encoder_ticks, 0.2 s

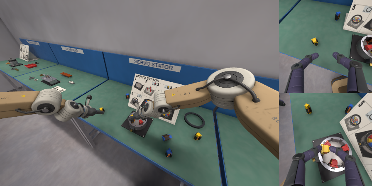R joints 98 0 -126 83 -26 -17 -137, 514 32 118, 49 42 -77, 65 -76 0, 17, tips 0 -17 144, 0 17 145. L joints 99 45 -116 109 -41 -33 -135, 526 259 150, 65 -11 -75, -17 -99 0, 38, tips 0 28 146, 0 -27 146. Torso joints 550. Base. Head -1 37. Camera 107 0 614, 80 -2 -60, -2 -100 0
3168,2049,616,2997,1751,1858,489,17,0,-17,144,0,17,145,3176,2556,725,3292,1581,1677,508,38,0,28,146,0,-27,146,550,0,0,2048,2033,2465

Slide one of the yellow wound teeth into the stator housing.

3161,2048,613,2995,1755,1853,487,2,0,13,128,0,-25,118,3176,2556,725,3292,1581,1677,509,39,0,28,146,0,-28,146,550,0,0,2048,2033,2465
